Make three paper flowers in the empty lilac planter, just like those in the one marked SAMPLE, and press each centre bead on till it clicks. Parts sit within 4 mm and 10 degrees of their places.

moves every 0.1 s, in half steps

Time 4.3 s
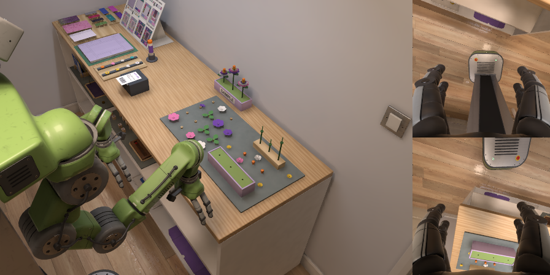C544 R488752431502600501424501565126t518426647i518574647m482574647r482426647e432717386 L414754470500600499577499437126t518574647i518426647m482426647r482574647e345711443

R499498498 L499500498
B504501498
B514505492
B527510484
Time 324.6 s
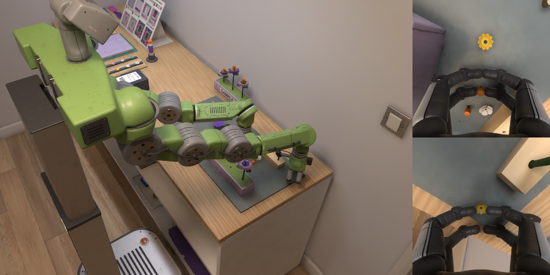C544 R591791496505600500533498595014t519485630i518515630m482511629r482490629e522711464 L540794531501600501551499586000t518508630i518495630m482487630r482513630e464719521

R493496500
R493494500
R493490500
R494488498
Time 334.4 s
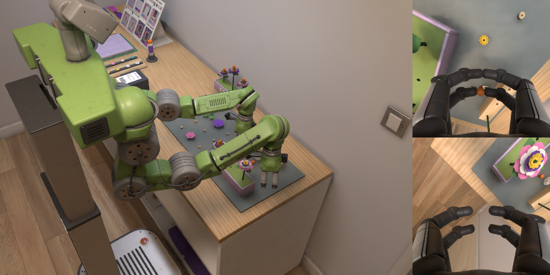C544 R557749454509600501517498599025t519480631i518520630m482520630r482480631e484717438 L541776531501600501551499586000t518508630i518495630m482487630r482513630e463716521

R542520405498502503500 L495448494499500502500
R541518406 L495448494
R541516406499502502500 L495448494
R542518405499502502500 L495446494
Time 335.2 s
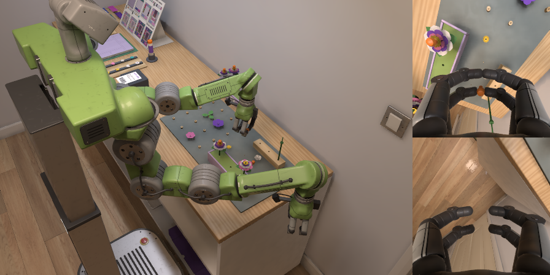C544 R575757416503600500519500598025t519480631i518520630m482520630r482480631e501716425 L540756528501600500551499586000t518508630i518495630m482487630r482513630e464707520

R519508457497502500500 L496476499
R508504479 L494488501
hold
L497498500
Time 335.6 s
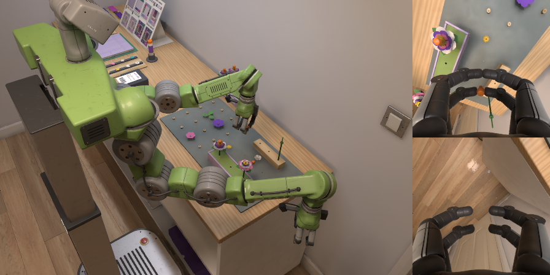C544 R578759410502600499520501598025t519480631i518520630m482520630r482480631e504716423 L540753528501600500551499586000t518508630i518495630m482487630r482513630e464705520

R496498502500500500500 L497498500
hold
hold
R497498500
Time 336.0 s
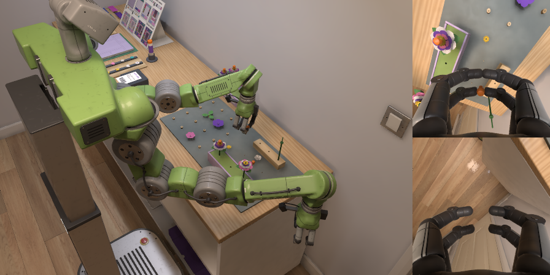C544 R578759410502600499520501598025t519480631i518520630m482520630r482480631e504716423 L540753528500600500551500586000t518508630i518495630m482487630r482513630e464705520

hold
L496498499
L494496491
L494496478
L491496464
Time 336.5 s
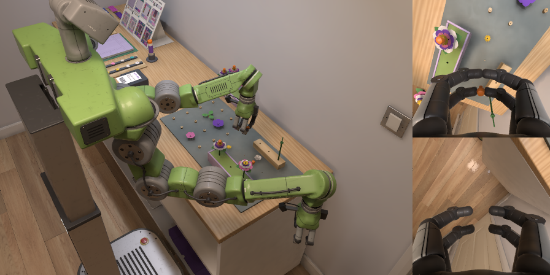C544 R578759410502600499520501598025t519480631i518520630m482520630r482480631e504716423 L540752526501600500551500586000t518508630i518495630m482487630r482513630e464705519

L490496453
L490494443
L489494437
L487494436
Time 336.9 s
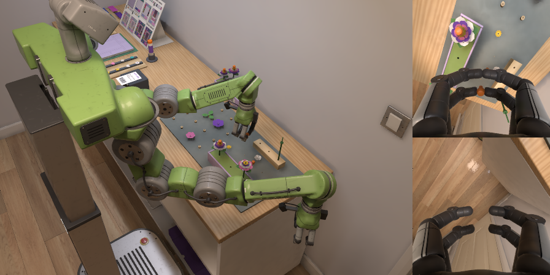C544 R578759410502600499520501598025t519480631i518520630m482520630r482480631e504716423 L538752515501600500551499586000t518508630i518495630m482487630r482513630e463706513

L488494435
L488496435
L490494436
L489492437
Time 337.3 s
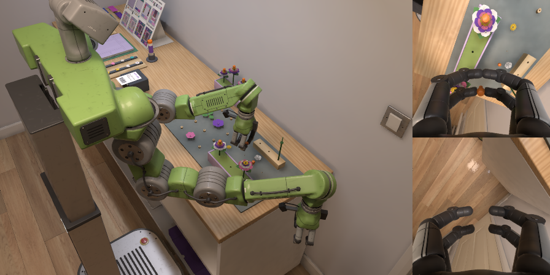C544 R578759410502600499520501598025t519480631i518520630m482520630r482480631e504716423 L537751501501600501551499586000t518508630i518495630m482487630r482513630e462707507

L487492436
L490500443
L492508450
L494512464
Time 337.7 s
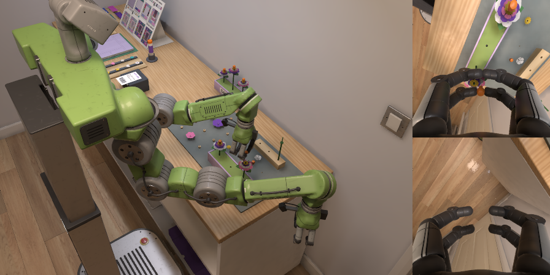C544 R578759410502600499520501598025t519480631i518520630m482520630r482480631e504716423 L535751489500600501551499586000t518508630i518495630m482487630r482513630e461707501

L495514476
L495512489
L495510496
L496506499
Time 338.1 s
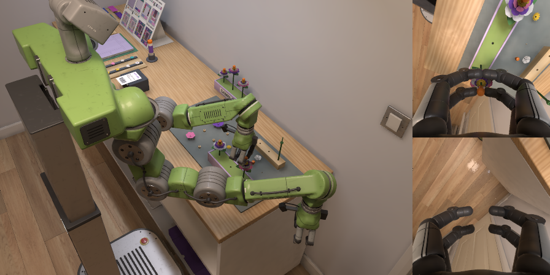C544 R578759410502600499520501598025t519480631i518520630m482520630r482480631e504716423 L535754486500600500551499586000t518508630i518495630m482487630r482513630e461709500

L496504502
hold
hold
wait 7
L497500500
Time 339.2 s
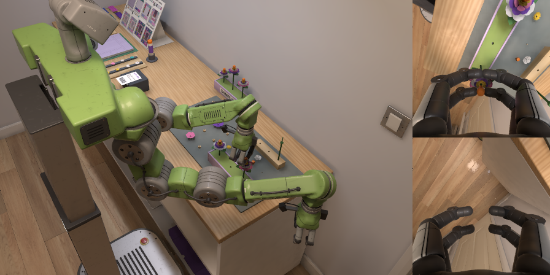C544 R578759410502600499520501598025t519480631i518520630m482520630r482480631e504716423 L535755486500600500551500586000t518508630i518495630m482487630r482513630e461710500

L497502500
L497504500
L496504499
L496502499
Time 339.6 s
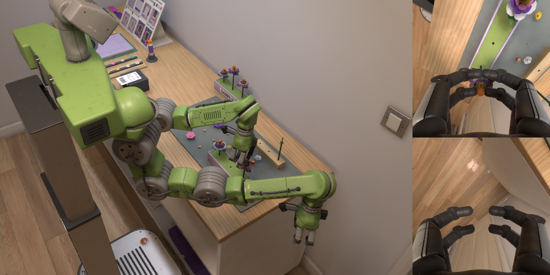C544 R578759410502600499520501598025t519480631i518520630m482520630r482480631e504716423 L535756486500600500551500586000t518508630i518495630m482487630r482513630e461710500

L497502500
hold
hold
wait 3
L494500501t500496498i500507496m500507497r500493497
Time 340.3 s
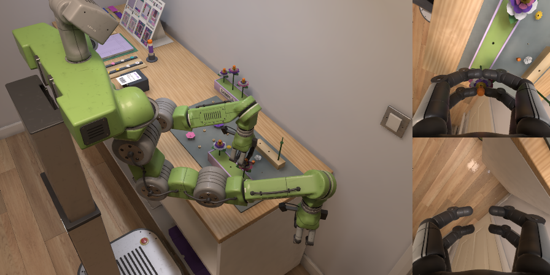C544 R578759410502600499520501598025t519480631i518520630m482520630r482480631e504716423 L535756486500600500551500586000t518508630i518495630m482487630r482513630e461711500

L493502502t500495497i500508495m500508496r500492496
L492502501m500508496
L494502501m500508496
L494504501
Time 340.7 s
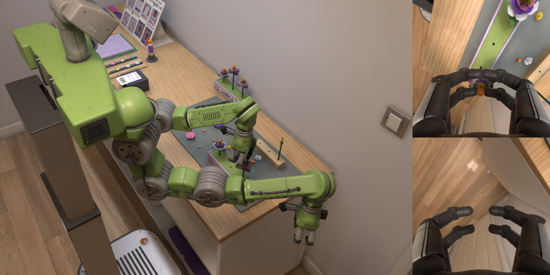C544 R578759410502600499520501598025t519480631i518520630m482520630r482480631e504716423 L535757486501600500551500586000t518507630i518496629m482487630r482512629e460711500

L494504501
L494504501
L496504502
L497504500
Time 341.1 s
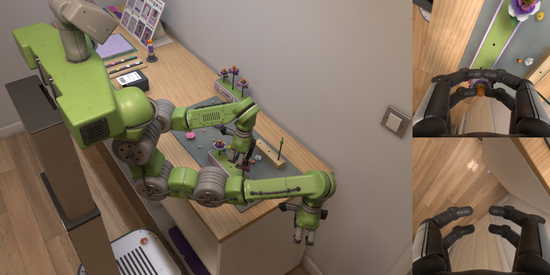C544 R578759410502600499520501598025t519480631i518520630m482520630r482480631e504716423 L534758486501600500551500586000t518507630i518496629m482487629r482512629e460712500

hold
hold
L496502502
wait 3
L496500502i500507496m500507497r500493497
L496496502t500496498i500506497m500506498r500494498
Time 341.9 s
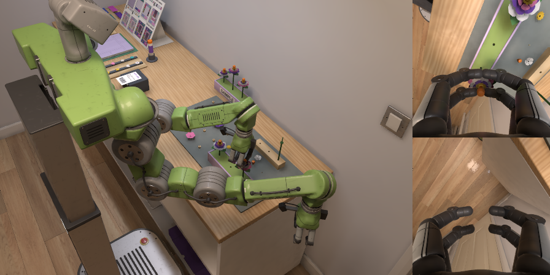C544 R578759410502600499520501598025t519480631i518520630m482520630r482480631e504716423 L534758486501600500551500586000t518507630i518496629m482487629r482512629e460712500

Lt500497498
L497494500r500495498
Li500505497m500506497
Lt500497498
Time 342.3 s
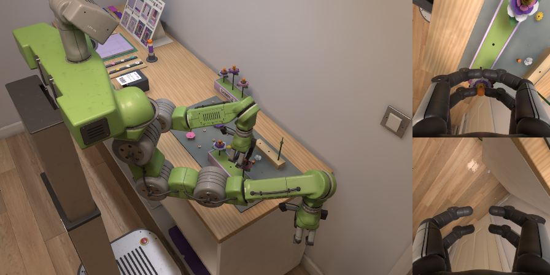C544 R578759410502600499520501598025t519480631i518520630m482520630r482480631e504716423 L534757486501600500551500586000t518507630i518496630m482487630r482512630e460712500

Lm500505497
hold
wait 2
Lt500496498i500506496m500507497r500494497
L494500501i500507496r500493497
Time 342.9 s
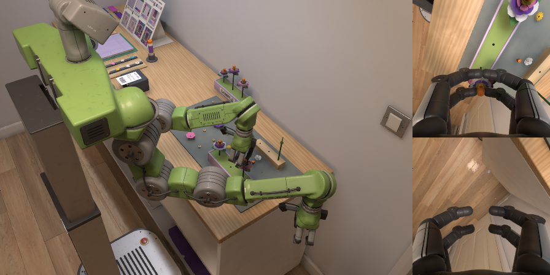C544 R578759410502600499520501598025t519480631i518520630m482520630r482480631e504716423 L534757486500600500551500586000t518507630i518496630m482487630r482512630e460712500

hold
hold
L497498500t500500499i500501498m500503498r500497498
Lt500508502i500490501m500497500r500504500
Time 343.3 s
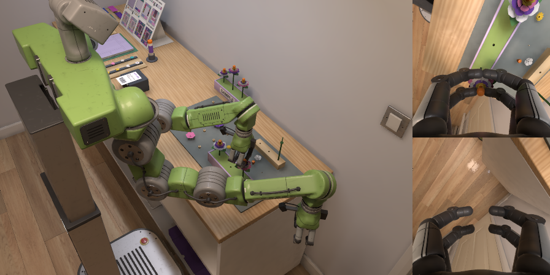C544 R578759410502600499520501598025t519480631i518520630m482520630r482480631e504716423 L534758486500600500551500586000t518508630i518495629m482487630r482512630e460712500

Lt500513501i500484501m500492501r500509501
Lt500512502i500485502m500492501r500509501
Lt500507500i500490501
hold
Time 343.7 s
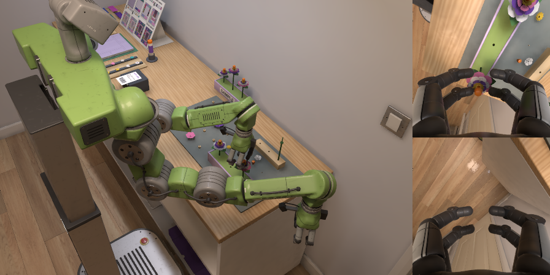C544 R578759410502600499520501598025t519480631i518520630m482520630r482480631e504716423 L534757486500600500551500586026t518521631i518479631m482479631r482521631e460712500

hold
hold
hold
hold
L497494500
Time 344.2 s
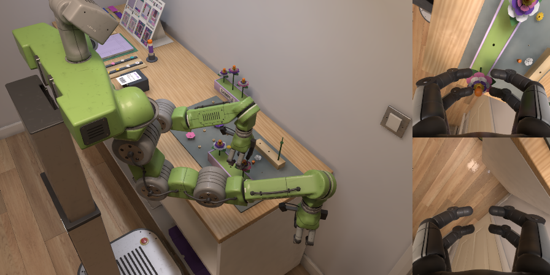C544 R578759410502600499520501598025t519480631i518520630m482520630r482480631e504716423 L534758486500600500551500586028t518522631i518478631m482478631r482522631e460712500

L497488500
L497484500
L497484500t500496500i500503500m500503500r500497500
L496482502t500496499i500503499m500503499r500497499
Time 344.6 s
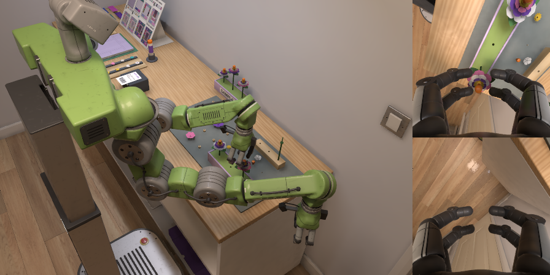C544 R578759410502600499520501598025t519480631i518520630m482520630r482480631e504716423 L534755486500600500551500586026t518521631i518479631m482479631r482522631e460710500

L496482502t500495498i500506498m500506498r500494498
Lt500501500i500501500m500501500r500499500
L496496499t500499499i500503499m500503499r500497499
Lt500501501i500499501m500499501r500500501
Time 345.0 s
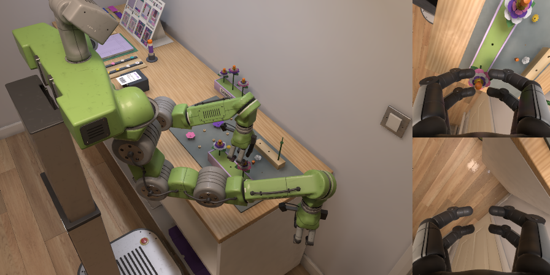C544 R578759410502600499520501598025t519480631i518520630m482520630r482480631e504716423 L534753486501600500551500586019t518518630i518483630m482483630r482517630e460709500

Lt500496501i500504501m500504501r500496501
Lt500496501i500504501m500504501r500496501
Lt500495500i500505500m500505500r500495500
Lt500496500i500506500m500505500r500495500
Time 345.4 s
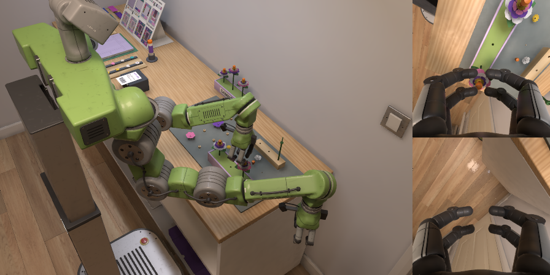C544 R578759410502600499520501598025t519480631i518520630m482520630r482480631e504716423 L534753486500600500551500586010t518513631i518487631m482487631r482513631e460709500

Lt500496500i500505500m500505500r500495500
Lt500497500i500505500m500505500r500495500
Lt500496500i500506500m500505500r500495500
Lt500496500m500505500r500495500
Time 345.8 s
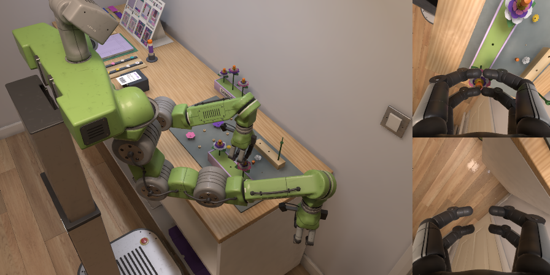C544 R578759410502600499520501598025t519480631i518520630m482520630r482480631e504716423 L534753486500600500551500586000t518509631i518494631m482493631r482507631e460709500

Lt500496500
Lt500499499i500502499m500502499r500498499
Lt500497497i500506496m500506496r500494496
Lt500495496i500510494m500509494r500491494
Lt500494496i500510494m500510494r500490494
Lm500509495r500491495
L496498499t500494496i500510494m500511494r500489494
L494498495t500493496
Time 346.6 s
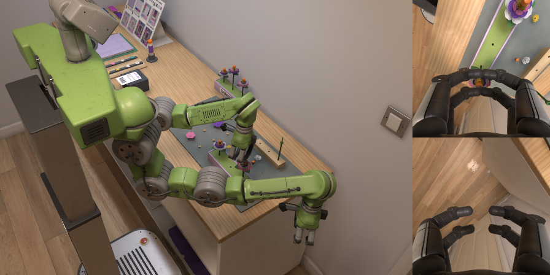C544 R578759410502600499520501598025t519480631i518520630m482520630r482480631e504716423 L534753486500600500551500586000t518507630i518496630m482494630r482506630e460709500

L494500495i500511493
L495504496r500489493
L497504500m500511493
L496504502
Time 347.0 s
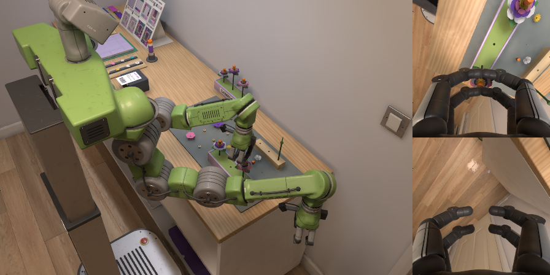C544 R578759410502600499520501598025t519480631i518520630m482520630r482480631e504716423 L534753485501600500551499586000t518507630i518496630m482494631r482506631e460710499

L498504503
L499504504
L498506506
L498506506
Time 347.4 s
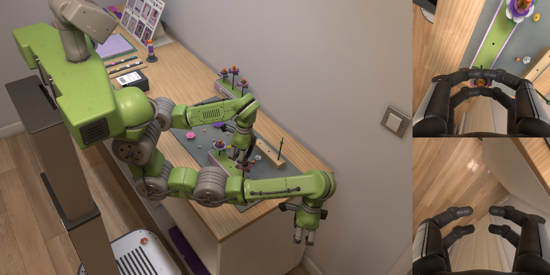C544 R578759410502600499520501598025t519480631i518520630m482520630r482480631e504716423 L534754486501600500551499586000t518507630i518496630m482494630r482506630e460710500

L496506505
L495510504
Lm500511494
L494514501
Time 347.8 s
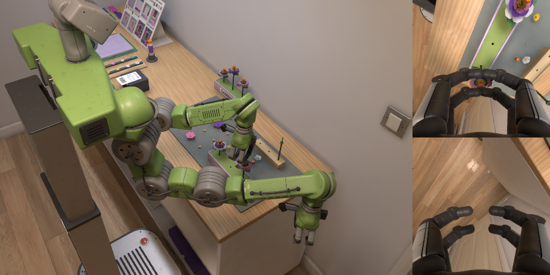C544 R578759410502600499520501598025t519480631i518520630m482520630r482480631e504716423 L534754486501600500551499586000t518507630i518496630m482495629r482506630e460710500

hold
Lr500489495
L495512504
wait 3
L494508501
L496506502
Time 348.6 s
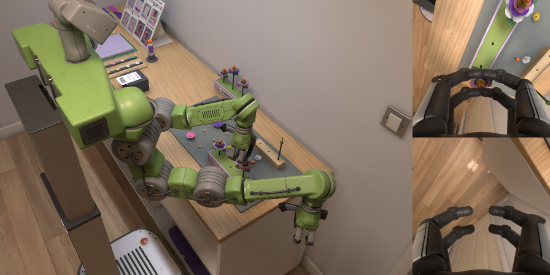C544 R578759410502600499520501598025t519480631i518520630m482520630r482480631e504716423 L535754486502600500551499586000t518507630i518496630m482495629r482506629e460710500

L495502504
L495500504
L494498501
L494498501
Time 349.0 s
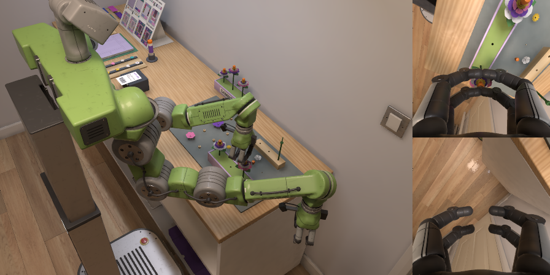C544 R578759410502600499520501598025t519480631i518520630m482520630r482480631e504716423 L535754486501600500551500586000t518507630i518496630m482495630r482505630e460710500

L494496501
L496496502
L496492502
L497490500
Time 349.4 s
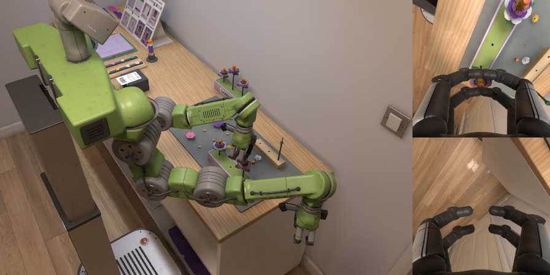C544 R578759410502600499520501598025t519480631i518520630m482520630r482480631e504716423 L534753486500600500551500586000t518507630i518496630m482495630r482505631e460709500

hold
hold
hold
R497492500 L496494502
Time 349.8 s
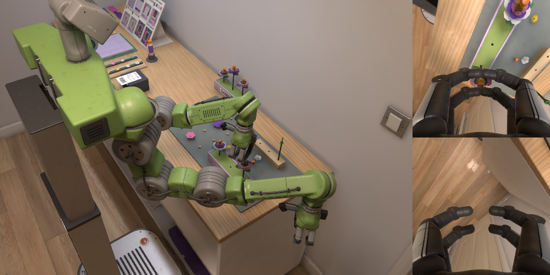C544 R578759410502600499520501598025t519480631i518520630m482520630r482480631e504716423 L534752486500600500551500586000t518507630i518496630m482495630r482505631e460709500

R497480500e503478500 L496482502e497466500
R497468500 L496468502
R497464500e503462500 L497462500e500456500
R494476501 L496476499
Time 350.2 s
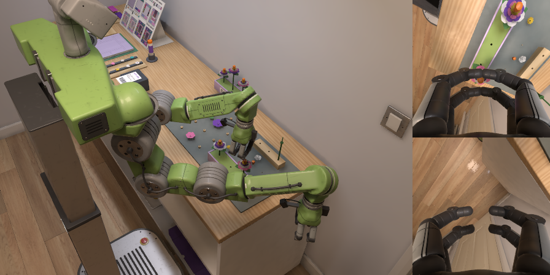C544 R578753410502600499520501598025t519480631i518520630m482520630r482480631e504711423 L534746486501600500551499586000t518507630i518496630m482495630r482505631e460702500

hold
hold
hold
hold
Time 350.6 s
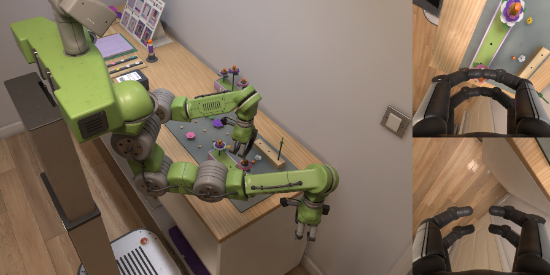C544 R578753410502600499520501598025t519480631i518520630m482520630r482480631e504709423 L534746486500600500551500586000t518507630i518496630m482495630r482505631e460701500

R497496500
R497496508500504500500 L491498509
R500500520500514500500 L486500522
R503504540500520500500 L480500545500498500500t500494496i500510494m500510494r500490494
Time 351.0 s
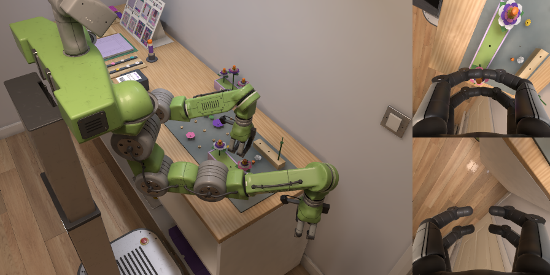C544 R578753413502600499526501597025t519480631i518520630m482520630r482480631e505709424 L533746489501600500551499586000t518507630i518496630m482495630r482505631e459701501

R506506559500522500500 L475500568t500497498i500504497m500505497r500495497
R512506575498522499500 L469500586500498500500t500502499i500496499m500497499r500503499
R515510585498524499500 L464502600500498500500t500506500i500492500m500493500r500507500
R517512592501524498500 L461504605t500504500i500494500m500495500r500505500
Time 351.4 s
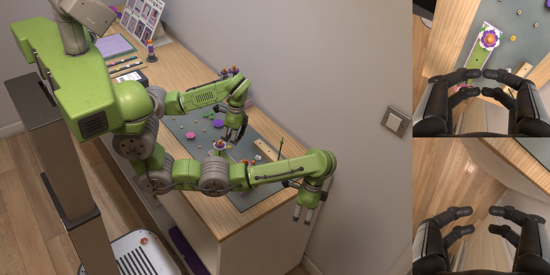C544 R581755428501600497542502591025t519480631i518520630m482520630r482480631e507711430 L527747507501600500550500587004t518511630i518491630m482491630r482510630e453704509

R516512593501522498500 L461504605t500506501i500492501m500493501r500507501
R517512592501522498500 L460506602502498501500i500495500r500504500
R517512592501522498500 L461508601t500506500i500494500m500493500r500506500
R517512592501522498500 L464514597t500503500i500497500m500497500r500503500
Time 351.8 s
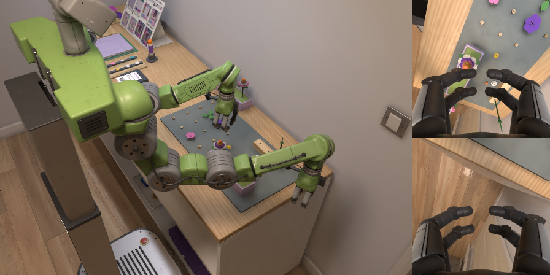C544 R585758448501600498555502583025t519480631i518520630m482520630r482480631e511713438 L520748528501600500549499587017t518517630i518484630m482484631r482516631e446706518

R518512595501522498500e514500525 L468526598500498500500t500505500i500494500m500494500r500506500e482506539
R516512593501524498500 L473536599t500503500i500497500m500497500r500504500
R513512594501524498500 L475540598502498501500t500505500i500495500m500495500r500505500
R509510596501522498500 L477542597502498501500t500503500
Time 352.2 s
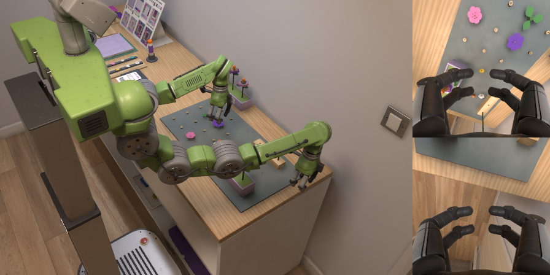C544 R589761467500600497569502573025t519480631i518520630m482520630r482480631e516712447 L515756548501600500548500588027t518522630i518479630m482479631r482521631e442709525

R502510596501522498500 L477544597
R495508595501522498500 L475544596
R495506595501522498500 L472540596501498498500
R492504596501520498500 L472542596
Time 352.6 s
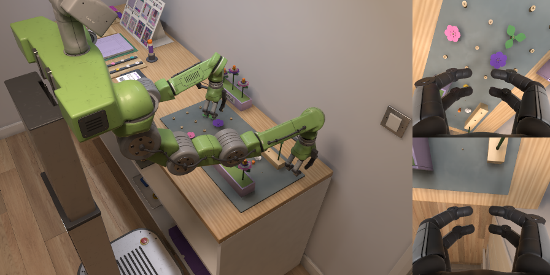C544 R589763487500600497579502561025t519480631i518520630m482520630r482480631e519709457 L510765568500600500547500588029t518522630i518477631m482477631r482522631e441713533

R485502595501518498500 L474542597501498498500
R471502590501512498500 L476548591
R462500579 L474556583503498500500
R460500562 L478568568503498500500
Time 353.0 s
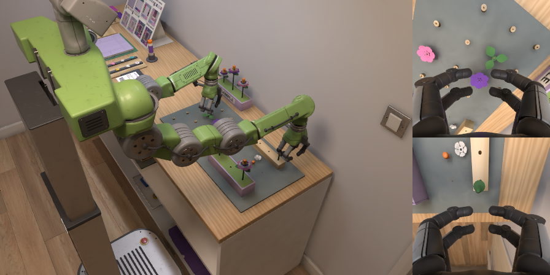C544 R584764505500600497583501555025t519480631i518520630m482520630r482480631e518706467 L505776587500600500546500589029t518522630i518477631m482477631r482522631e442715542

R465500544 L481574550501498498500
R476500527 L486570529501498498500
R485500514 L492558511
R490500507t500501500i500499500m500499500r500501500 L497542500
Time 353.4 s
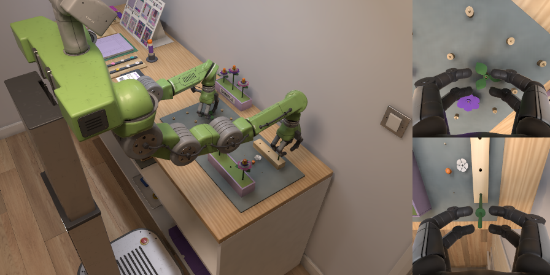C544 R580765511501600497583501555025t519480631i518520630m482520630r482480631e515707470 L503790592500600499545500589029t518522630i518477631m482477631r482522631e442719546

R492498501 L500524497
R494498498t500504500i500496500m500496500r500504500 L500510497501498498500
Rt500503499i500497499m500498499r500503498 L498504499
Rt500501500i500499500m500499500r500502500
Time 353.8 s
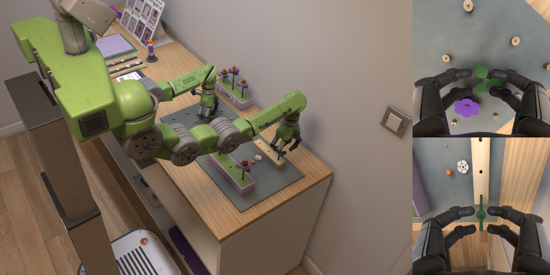C544 R579765511500600497583501555018t519483630i518517630m482517630r482483630e515707470 L503793592501600500544500590029t518522630i518477631m482477631r482522631e442720546

Ri500499500m500499500r500501500
Rt500501499i500496499m500496499r500504499
Rt500499500i500500501m500500501r500501500
Rt500502499i500497499m500497499r500503499
Rt500501501i500501501m500501501r500499501
hold
